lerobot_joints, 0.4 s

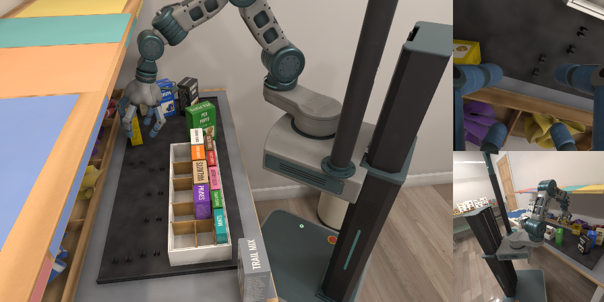R joints 18 -64 25 100 -4 38 -55, 534 302 138, 16 25 -96, -25 95 20, 80, tips 0 -50 158, 49 0 158, 0 49 157, -50 0 158. Torso joints 590. Base. Camera -158 868 704, 42 -66 -62, -85 -53 -1
{"j1.pos": 18.5, "j2.pos": -64.3, "j3.pos": 25.3, "j4.pos": 99.8, "j5.pos": -4.1, "j6.pos": 37.9, "j7.pos": -54.6, "grip.pos": 50, "thumb_x.pos": 0.0, "thumb_y.pos": -49.6, "thumb_z.pos": 157.6, "index_x.pos": 49.5, "index_y.pos": 0.0, "index_z.pos": 157.8, "middle_x.pos": 0.0, "middle_y.pos": 49.1, "middle_z.pos": 157.3, "ring_x.pos": -49.5, "ring_y.pos": 0.0, "ring_z.pos": 157.6, "t1.pos": 590.3, "forward.pos": 0.0, "left.pos": 0.0, "turn_left.pos": 0.0}

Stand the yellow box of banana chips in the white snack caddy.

{"j1.pos": 21.3, "j2.pos": -65.4, "j3.pos": 27.9, "j4.pos": 97.1, "j5.pos": -3.3, "j6.pos": 35.1, "j7.pos": -50.9, "grip.pos": 50, "thumb_x.pos": 0.0, "thumb_y.pos": -49.8, "thumb_z.pos": 157.6, "index_x.pos": 49.8, "index_y.pos": 0.0, "index_z.pos": 157.9, "middle_x.pos": 0.0, "middle_y.pos": 49.2, "middle_z.pos": 158.1, "ring_x.pos": -49.9, "ring_y.pos": 0.0, "ring_z.pos": 158.1, "t1.pos": 590.5, "forward.pos": -0.1, "left.pos": 0.1, "turn_left.pos": 0.0}
